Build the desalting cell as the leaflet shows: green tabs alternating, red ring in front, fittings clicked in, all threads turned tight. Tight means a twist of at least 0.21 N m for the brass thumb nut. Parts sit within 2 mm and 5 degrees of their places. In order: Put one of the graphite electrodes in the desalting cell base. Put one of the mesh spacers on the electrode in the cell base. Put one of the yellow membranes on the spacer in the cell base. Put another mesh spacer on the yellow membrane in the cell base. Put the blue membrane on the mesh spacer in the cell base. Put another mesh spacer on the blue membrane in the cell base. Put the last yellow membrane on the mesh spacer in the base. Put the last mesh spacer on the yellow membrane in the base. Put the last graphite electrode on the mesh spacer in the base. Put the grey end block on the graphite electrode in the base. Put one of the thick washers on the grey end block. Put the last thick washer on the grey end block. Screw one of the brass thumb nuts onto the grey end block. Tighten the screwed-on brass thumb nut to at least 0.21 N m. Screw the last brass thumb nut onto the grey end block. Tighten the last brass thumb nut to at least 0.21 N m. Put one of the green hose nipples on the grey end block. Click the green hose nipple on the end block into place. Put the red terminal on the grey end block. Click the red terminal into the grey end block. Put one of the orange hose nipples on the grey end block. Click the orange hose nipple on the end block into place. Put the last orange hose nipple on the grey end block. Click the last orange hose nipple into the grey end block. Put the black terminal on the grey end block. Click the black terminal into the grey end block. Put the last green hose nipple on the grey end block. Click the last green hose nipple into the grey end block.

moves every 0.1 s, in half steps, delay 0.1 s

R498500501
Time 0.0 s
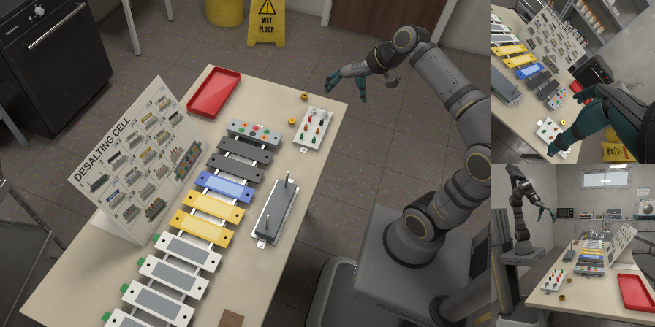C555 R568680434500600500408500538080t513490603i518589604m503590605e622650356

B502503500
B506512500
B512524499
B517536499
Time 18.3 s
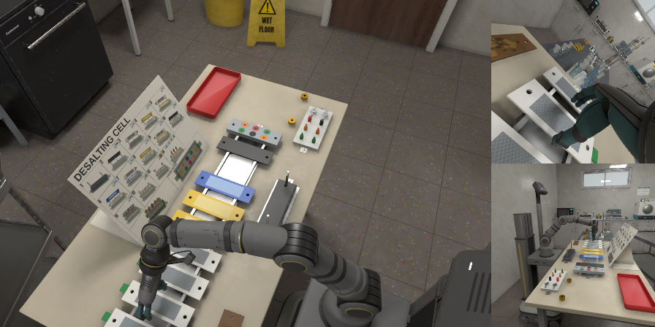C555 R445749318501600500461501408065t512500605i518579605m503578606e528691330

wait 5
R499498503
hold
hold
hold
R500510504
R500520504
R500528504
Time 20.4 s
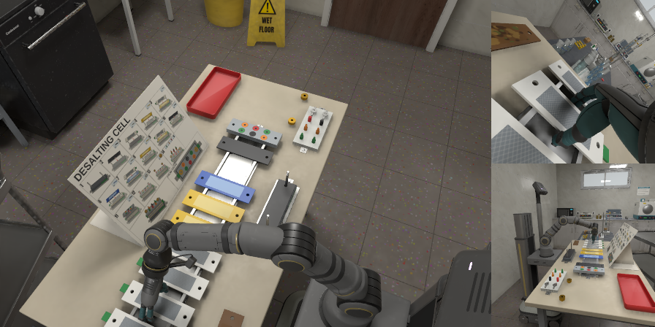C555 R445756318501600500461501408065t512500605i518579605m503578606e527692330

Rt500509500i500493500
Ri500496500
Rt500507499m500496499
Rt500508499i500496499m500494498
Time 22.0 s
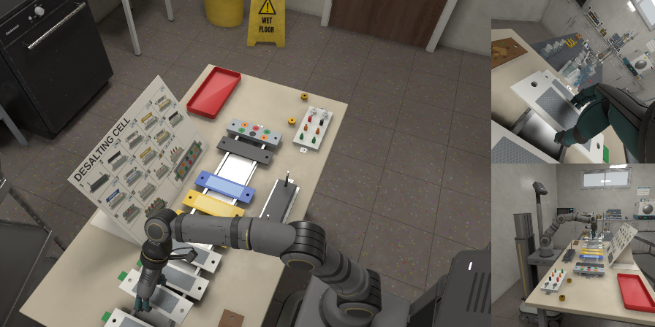C555 R446740319501600501449501414051t511505604i518569605m503569605e532688329

R547428544500546500500
R558444556500546500500
R572462567500546500500
R582474577500544500500
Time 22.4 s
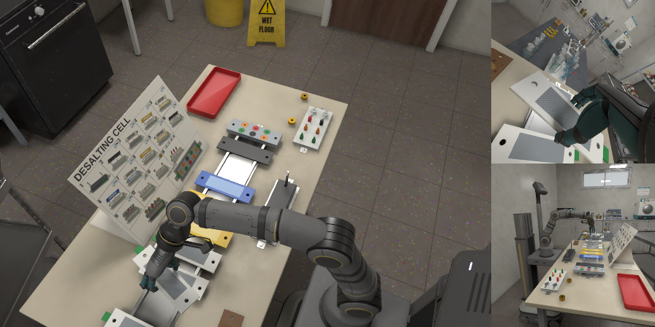C555 R454728327500600500427500431051t511505604i518569605m503569605e545680328

R591486584500544500500
R595494588502544499500
R596498590499544498500
R596500590499544498500
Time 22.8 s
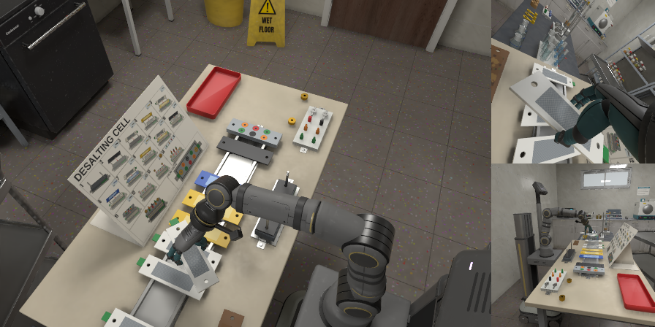C555 R468726339499600500413499450051t511505604i518569605m503569605e562675326

R596500590499544498500
R598500588502544499500
R597498591501546497500
R596498590501544497500
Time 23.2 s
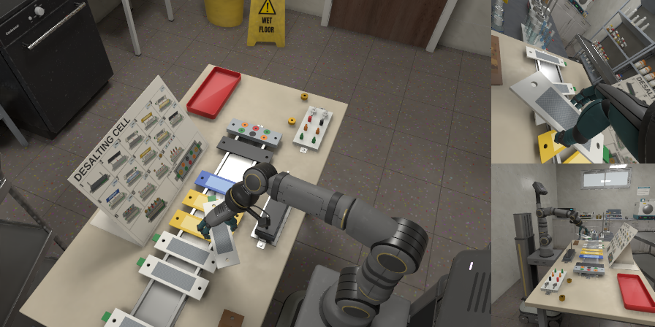C555 R487726357499600500402499478051t511505604i518569605m503569605e576674323

R596498590501544497500
R596500590502544499500
R597500591500546500500
R596500590500546500500
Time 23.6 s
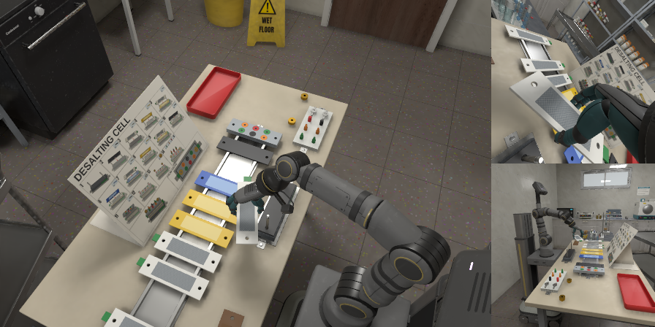C555 R502725370500600500400500502051t511505604i518569605m503569605e585676319

R594502589499544498500
R587508581501542497500
R564520562501536497500
R541528539502526499500
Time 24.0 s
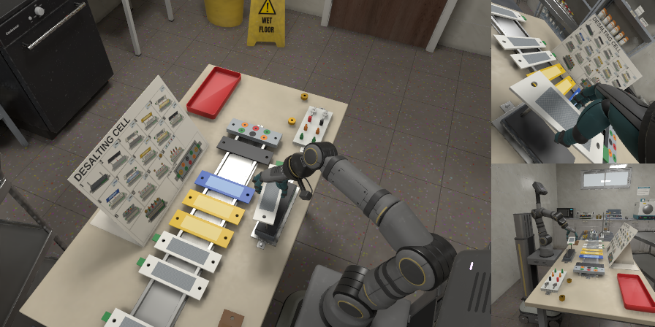C555 R518726385500600499404500528051t511505604i518569605m503569605e588676316

R518524519
R507514508500506500500
hold
hold
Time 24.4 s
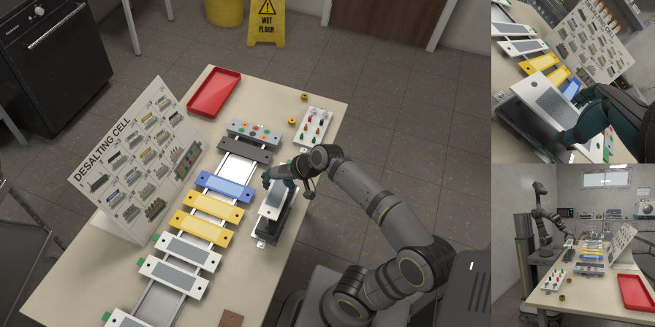C555 R524730390500600500408500539051t511505604i518569605m503569605e588677315

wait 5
R497500502
hold
hold
hold
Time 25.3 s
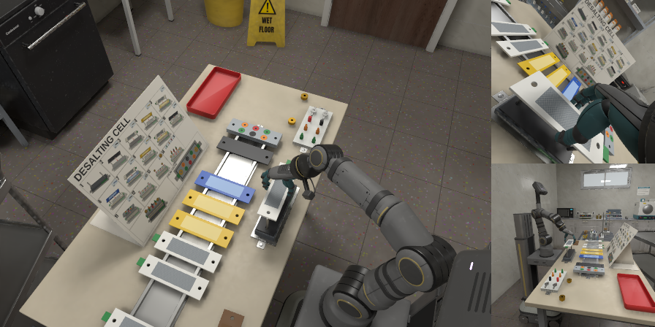C555 R523730390500600500408500539051t511505604i518569605m503569605e587676315

hold
R500504500501502497500
R499510498502504496500
R499512498
R500512500
R498508501
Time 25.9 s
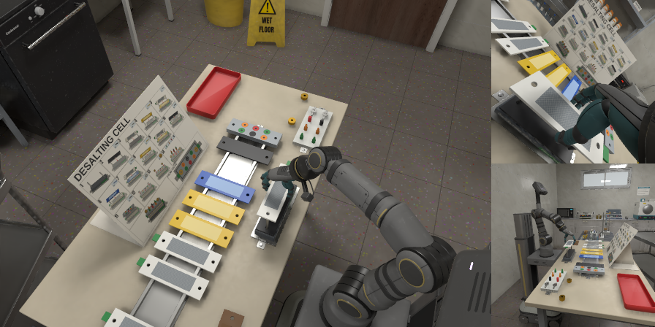C555 R523732390501600501409501541051t511505604i518569605m503569605e588677315

R497506502
R498504501
hold
R500502500
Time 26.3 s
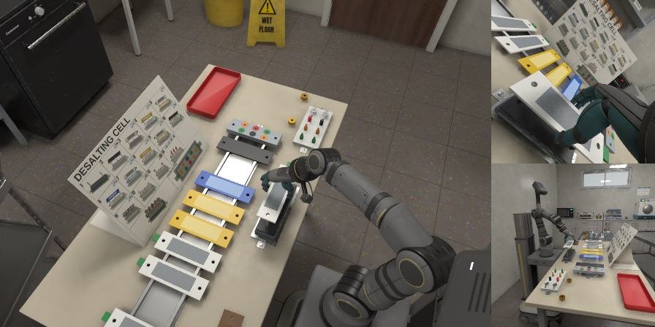C555 R523733390501600501409501541051t511504604i518569605m503569605e587676315

hold
R501502502
hold
R499502503
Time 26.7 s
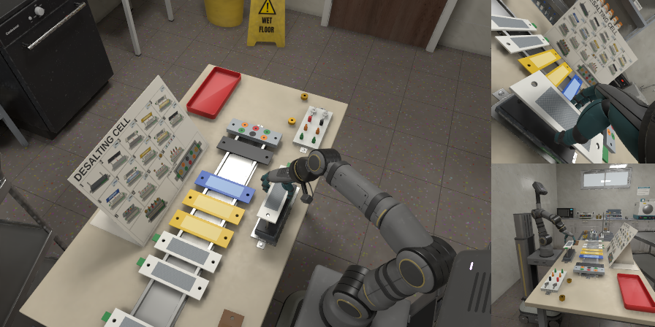C555 R523733390501600501409501541051t511504604i518569605m503569605e588677315

hold
hold
R498500501
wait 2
R498526501
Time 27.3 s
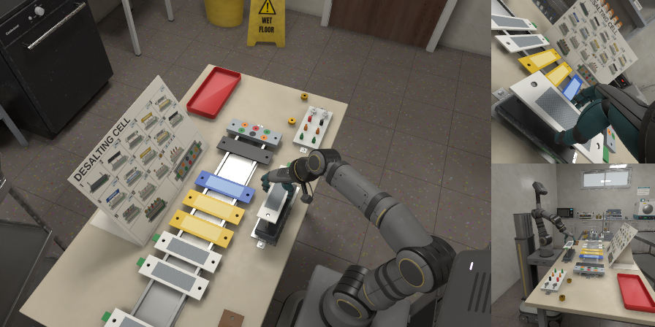C555 R524733390501600501409501541051t511504604i518569605m503569605e587676315

R498552501
R498574501499502498500
R498580501
R498568501
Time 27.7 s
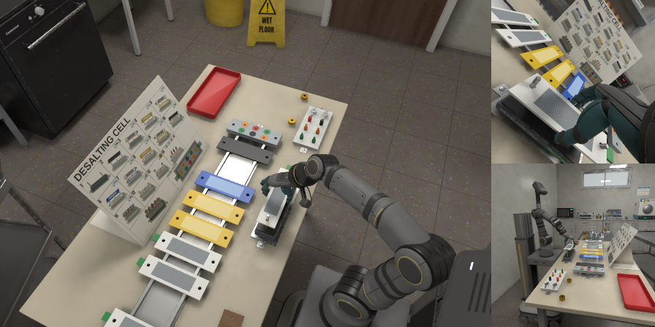C555 R523740390502600501409501541051t511504604i518569605m503569605e587676316

R500550500
R500528500
hold
hold
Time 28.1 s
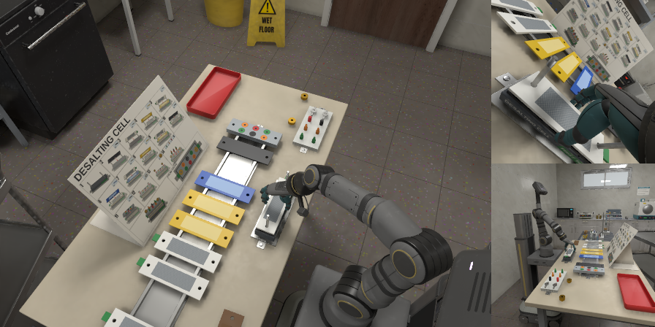C555 R524750390502600500409502542051t511504604i518569605m503569605e585676319

hold
Rt502507500i500501500m500501500
R499494503t501502500
R498470501500506500500t500499500
R497442502500516500500t499498500
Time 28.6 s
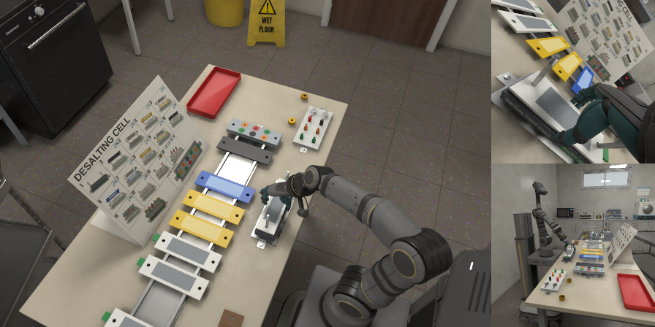C555 R524751390502600500409502542053t511504604i518570605m503570605e585676319

R496422500501530502500t500498500i500501500m500501500
R494418501501540502500t500498500i500503500m500502500
R487424501500544500500t501495500i500509500m500508500
R474434504500546500500t501497500
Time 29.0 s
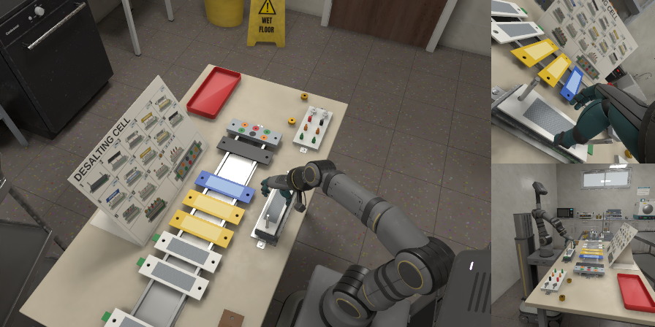C555 R523739390501600501416501554056t511502604i518571605m503571605e587677313

R460448503500546500500t502499500m500506500
R446462504501548502500
R430476504501548502500
R419488504501548502500
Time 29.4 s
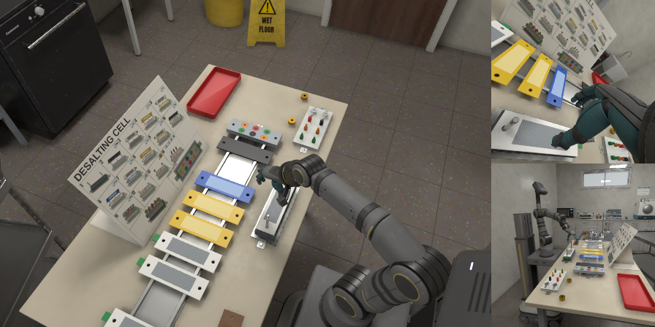C555 R517729391502600501434501575066t512500604i518579605m503578605e583676310

R412496505501548502500
R410500504501548502500
R410502504501548502500
R412504505501548502500
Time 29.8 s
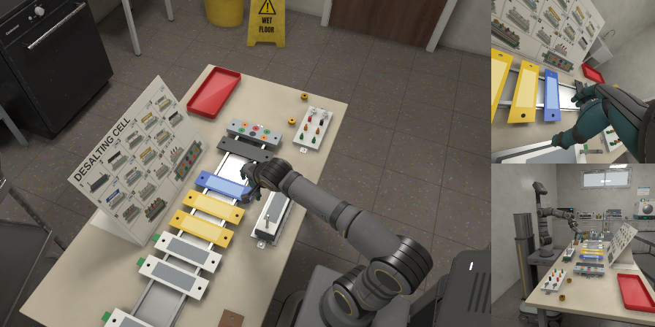C555 R505728391502600500455500589066t513500604i518579605m503579605e573675315

R417508505502548503500
R424514505502548503500
R430524504502548503500
R438532504499548503500
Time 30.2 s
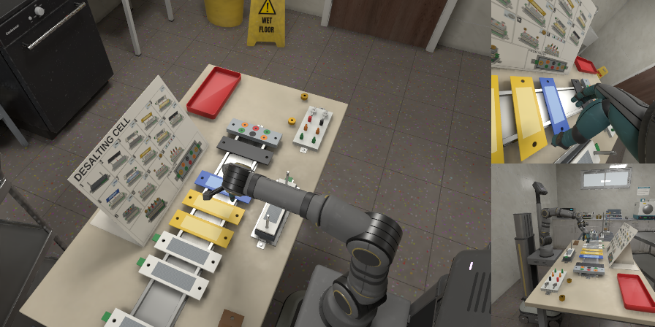C555 R489729392501600501486500599066t513500604i518579605m503579605e563675328

R446540504499548503500
R457548502501546502500
R469558502501546502500
R478566501500544500500
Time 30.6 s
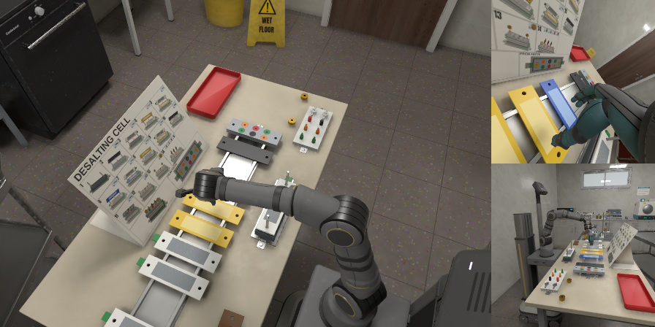C555 R479735392500600500515500599066t513500604i518579605m503579605e551680340

R487566501500536500500
R494562501500526500500
R498540501
R500520500500506500500
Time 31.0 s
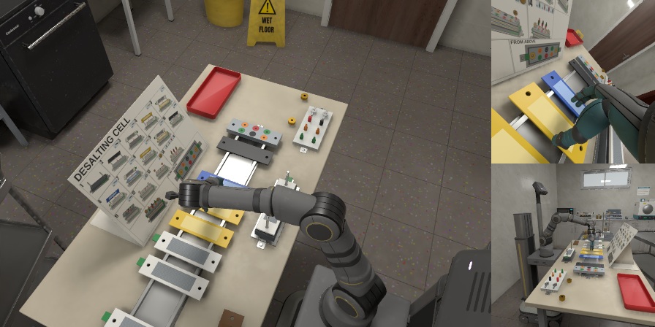C555 R476746392500600500537500593066t513500604i518579605m503579605e543685344

hold
hold
R501500502
hold
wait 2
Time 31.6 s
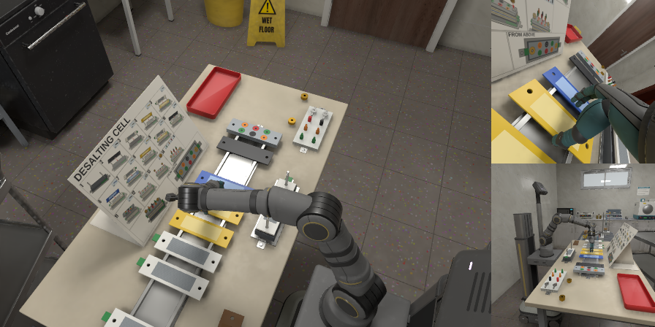C555 R476749392500600500539500592066t513500604i518579605m503579605e542686345

R500510500
R501520502
R501528502
R501530502
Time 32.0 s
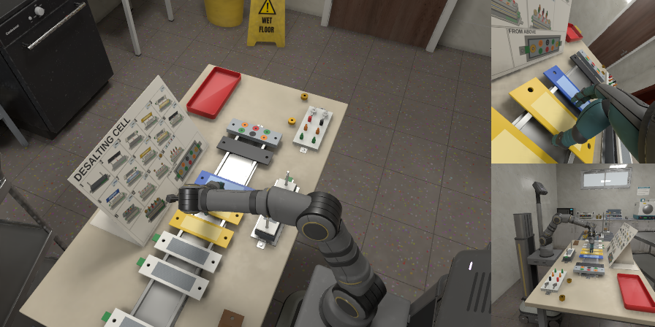C555 R476751392500600500539500592066t513500604i518579605m503579605e541686345

R500526500
R500520500
R498512501
hold
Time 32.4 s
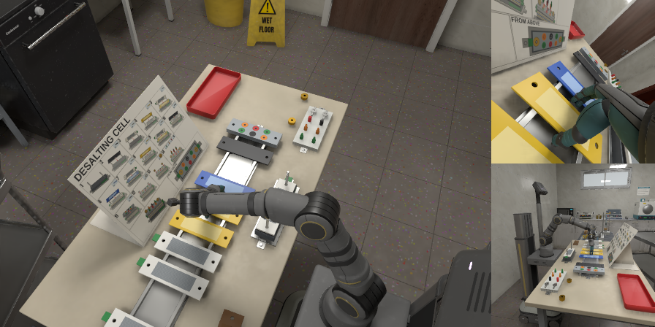C555 R476756392500600500539500592066t513500604i518579605m503579605e541687346

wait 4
R503500501
hold
hold
hold
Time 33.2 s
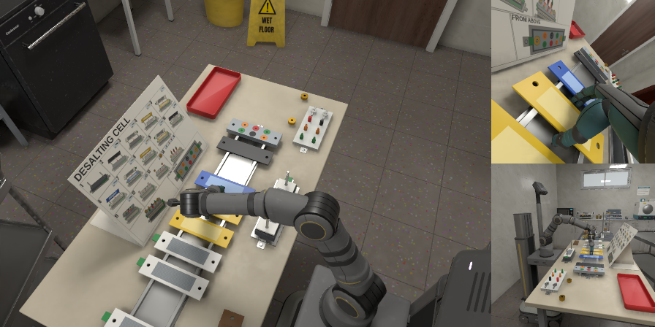C555 R476756392500600500539500592066t513500604i518579605m503579605e541687346

R500498500t500508500i500495500m500493500
Rt500510500i500492500m500492500
Rm500492500
Ri500495500
Rt500506500i500495500m500495500
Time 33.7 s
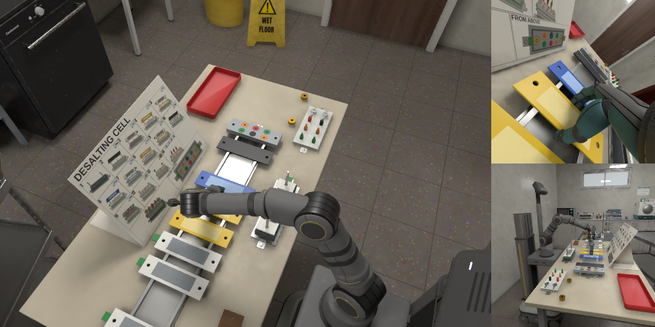C555 R476756392500600500539500592053t513506604i518573605m503572605e541687346

Rt500510500i500493500m501493500
Rt500513500i500492500m501492499
Rt500515500i500492500m501492499
Rt500516500
Ri499492499m500492498
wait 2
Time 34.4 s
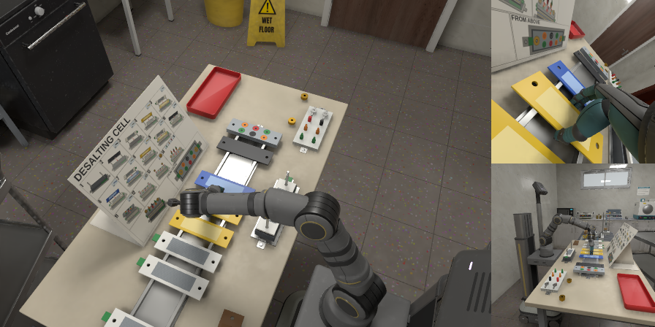C555 R476756392500600500539500592051t513507605i518570605m504570606e541687346

R500468500500496500500
R500438500500488500500
R503418501500476500500
R507420500500464500500
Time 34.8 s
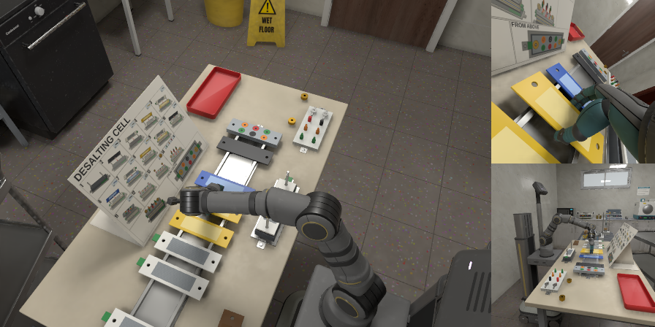C555 R476753392500600500538500592051t512506605i517570605m504570605e542686345

R512428500500456500500
R519436501500452500500
R525444499500452500500
R530448499500452500500
